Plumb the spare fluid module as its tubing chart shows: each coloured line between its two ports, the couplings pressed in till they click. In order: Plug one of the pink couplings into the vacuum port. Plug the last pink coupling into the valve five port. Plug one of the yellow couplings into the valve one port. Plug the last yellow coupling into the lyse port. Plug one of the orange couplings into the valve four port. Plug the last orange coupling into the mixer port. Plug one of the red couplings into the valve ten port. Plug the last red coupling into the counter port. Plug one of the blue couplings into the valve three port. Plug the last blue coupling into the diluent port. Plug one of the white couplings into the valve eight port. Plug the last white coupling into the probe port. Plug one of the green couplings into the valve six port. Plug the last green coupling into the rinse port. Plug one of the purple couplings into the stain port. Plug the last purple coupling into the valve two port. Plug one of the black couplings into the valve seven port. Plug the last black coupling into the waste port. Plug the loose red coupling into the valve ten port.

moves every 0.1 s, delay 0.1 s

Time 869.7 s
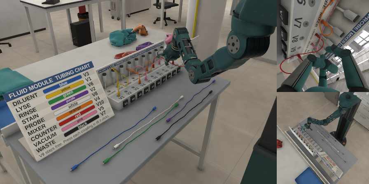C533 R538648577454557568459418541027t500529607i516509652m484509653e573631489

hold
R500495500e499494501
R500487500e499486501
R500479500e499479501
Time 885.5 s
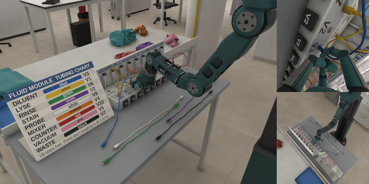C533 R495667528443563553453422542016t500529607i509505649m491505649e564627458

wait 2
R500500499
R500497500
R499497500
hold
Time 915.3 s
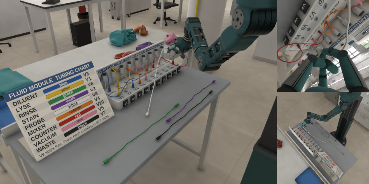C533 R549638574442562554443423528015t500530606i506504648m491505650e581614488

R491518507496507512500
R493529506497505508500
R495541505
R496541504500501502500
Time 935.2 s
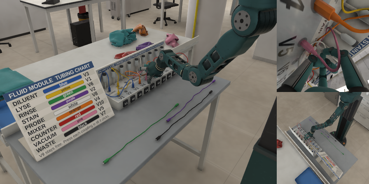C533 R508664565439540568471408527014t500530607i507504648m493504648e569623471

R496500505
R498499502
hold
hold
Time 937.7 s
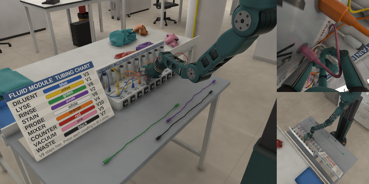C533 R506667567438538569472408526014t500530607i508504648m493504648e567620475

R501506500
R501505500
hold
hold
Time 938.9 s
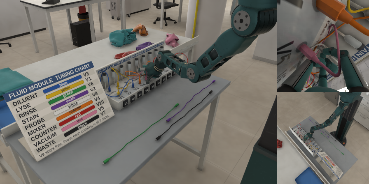C533 R506667567439541568470409528014t500530607i507504648m493504648e567620475

hold
Ri510506500m489506501
Ri506503503m495503503
Rt500500501i501501504m499501504
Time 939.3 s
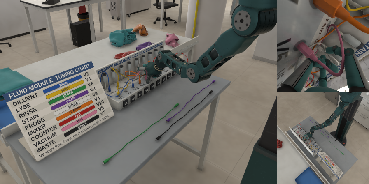C533 R506666567439540568471408528028t500530605i517510647m483510648e567620475

Rt500500502i497498503m502499503
Ri497498503m502499503
hold
Rm501499501
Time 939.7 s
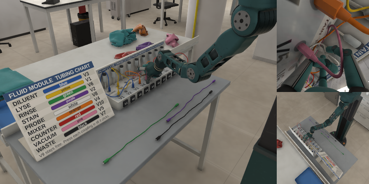C533 R506666567439540568471408528028t500530607i516509652m483510652e567620475

hold
hold
R504497495
R510493489
R516487482
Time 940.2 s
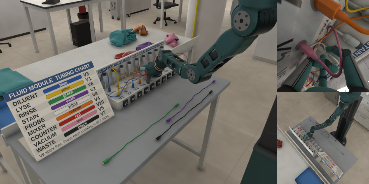C533 R507666566439540568471409528027t500530607i516509653m484509652e568621474

R520481478
R522473476
R520466478
R514461484
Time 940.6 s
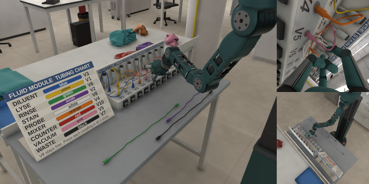C533 R516656556439540568470409528027t500530607i516509653m485509652e574627465

R507460491
R502466497
R500474500
R500481501
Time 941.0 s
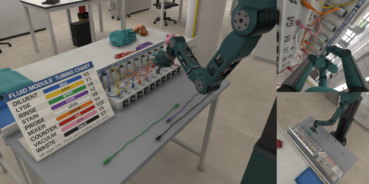C533 R519641553439540568471409528027t500530607i516509653m485509652e575628463

R500487501
hold
R500498500
hold
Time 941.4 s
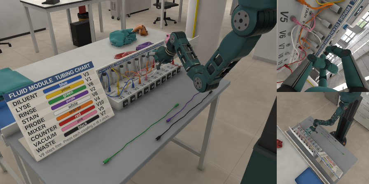C533 R519637553439540568471409528027t500530607i516509653m485509652e574627465

hold
R507499493502497495500
R515499486504494490500
R520498481506493487500
R522499479507492485500
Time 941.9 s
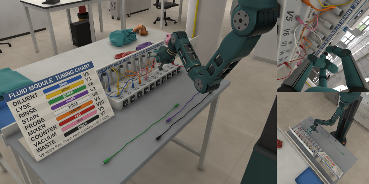C533 R522636550439543567463410524027t500530607i516509653m485509652e575628463

R523499478507491484500
R522500478506491484500
R521502478506492484500
R520504478506492483500
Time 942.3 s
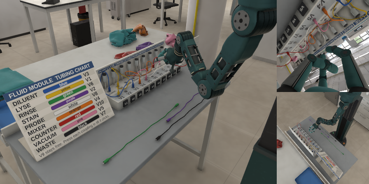C533 R531636541441550564442419509027t500530607i516509653m485509652e578631457

R520506478505492483500
R519508479504492483500
R516510480503492483500
R513511481502492483500
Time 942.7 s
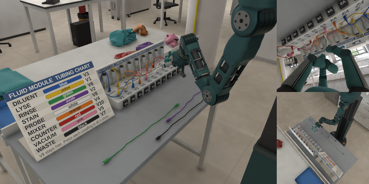C533 R540639531447559561423436496027t500530607i516509653m485509652e581634449

R511512482501492482500
R509512484501492482500
R507512486501492482500
R505513486500493483500
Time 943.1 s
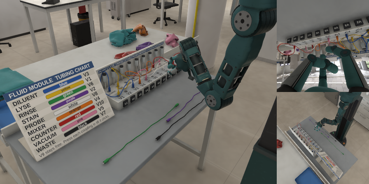C533 R545644523457570556411458484027t500530607i516509653m485509652e583635443

R503514487500493483500
R502514488500493482500
R501514488500492482500
R501514488499493482500
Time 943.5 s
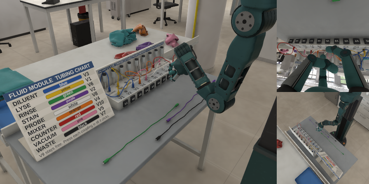C533 R547650518470580553405482474027t500530607i516509653m485509652e583635439

R500514488499493482500
R499513488499493482500
R499514488499493482500
R499514488499493482500
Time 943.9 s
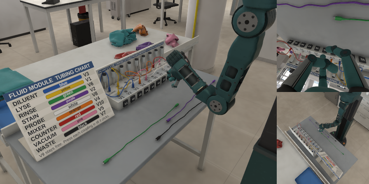C533 R548656513487586549407507464027t500530607i516509653m485509652e583635437

R498514488499493483500
R498513487499493483500
R497513487499493482500
R497514487499493482500
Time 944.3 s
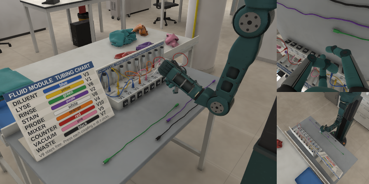C533 R548662507505588548416529455027t500530607i516509653m485509652e582636436

R497514486499493482500
R496513485499494482500
R496512484499494482500
R496513484499494483500
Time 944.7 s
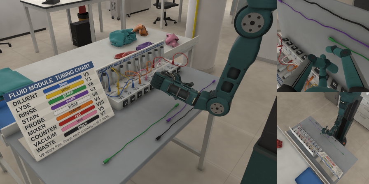C533 R547667501524584548431550447027t500530607i516509653m485509652e580635436

R498516487499495485500
R500518491499497488500
R502517496499498492500
R503515500499499496500
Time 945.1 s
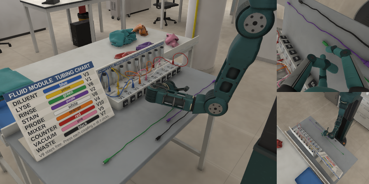C533 R547674496539578549448563442027t500530607i516509653m485509652e577635435

R502509501
R501503500500500500500
R500500500
hold
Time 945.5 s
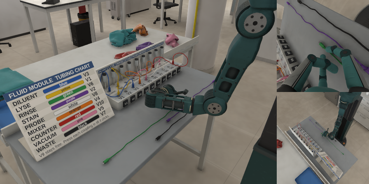C533 R547678496541576549451565441027t500530607i516509653m485509652e577635435

R500501501
R504507506500502501500
R508512510500504501500
R507513509
R504511505
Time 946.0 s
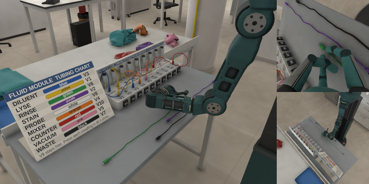C533 R549680498542577548449564443027t500530607i516509653m485509652e576635436

R501510502
R501508500
R501508499i502501501m498501501
Ri505503503m495503503
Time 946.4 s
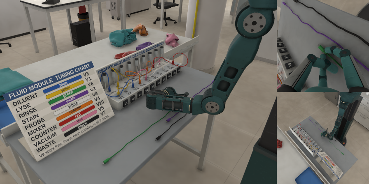C533 R550684499542576549448565444023t500530607i513507651m487508651e575634437

Ri509505505m492505505
Ri512507506m488507506
Ri495497501m504497502
Ri482490488m518490488
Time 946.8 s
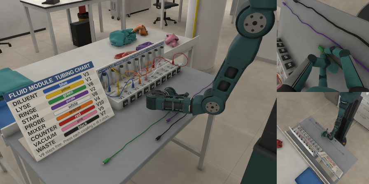C533 R550684499542576549448565444021t500530607i512507651m488507651e575634437

Rt500500498
R502505501i486492490m513493490
Ri488493492m512494492
Ri489494493m511494493
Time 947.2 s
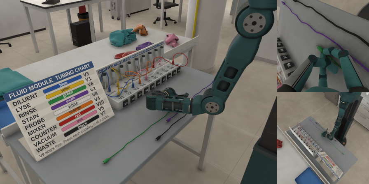C533 R550684499542577548449564443015t500530605i508505649m492505649e575634437

Rt500500501
hold
hold
hold
R501493500
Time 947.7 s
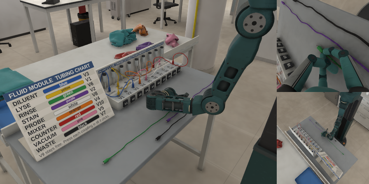C533 R550684499542577548448564443015t500530606i508505649m492505649e575634437

R501482499
R499473499t500500499
R498472498
R499482498
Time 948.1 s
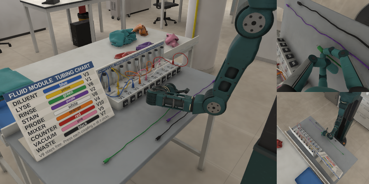C533 R550676499542577548448564443016t500530605i508505649m491505649e577635436

R500494499
hold
Rt500500501
R500499501500501501500
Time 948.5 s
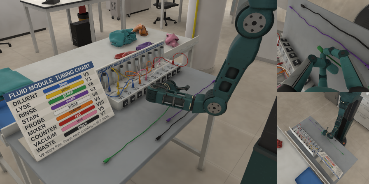C533 R550673498542577548449564443016t500530605i508505649m491505649e577635436

R500491506501503505500
R500483513501504511500
R500477517502505516500
R500476519502506518500
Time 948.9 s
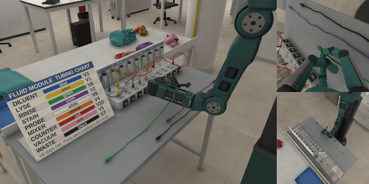C533 R549669502536581547440558446016t500530606i508505649m491505649e577635437

R500476520502506518500
R500477520502506518500
R500477520502506518500
R500478520503506518500
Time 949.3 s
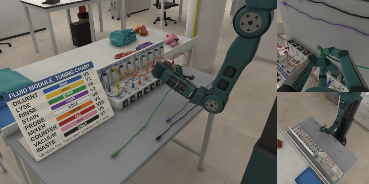C533 R549659510517587547421541454016t500530606i508505649m491505649e578635439

R500479520503506518500
R500481519502506518500
R500481519502506518500
R499482520502506518500
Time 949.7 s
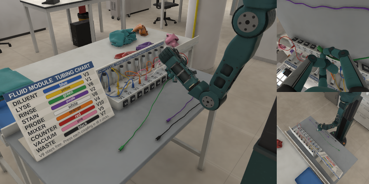C533 R548650519498587549410519462016t500530606i508505649m491505649e576634443

R498483520502506518500
R498484520502506519500
R497486521501507519500
R496487521501507518500
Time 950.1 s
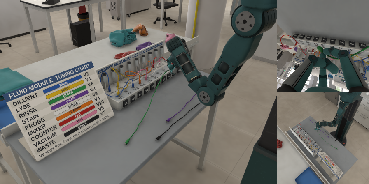C533 R547643527479583552405494471016t500530606i508505649m492505649e576633449

R494488521500506518500
R493490521500506518500
R491492521499507518500
R490494521498508518500
